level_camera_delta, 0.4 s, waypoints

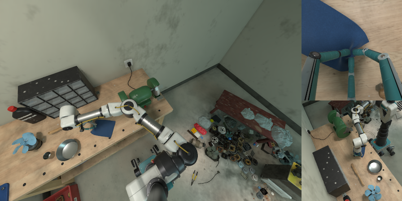R -473 885 245, 6 100 0, -99 6 13, 7, tips 0 -11 200, 7 4 201, -11 5 200. Camera 1787, 0 87 49, 100 0 0

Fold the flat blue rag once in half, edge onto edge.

R547443494503499528523t500527489i466480481m534482483
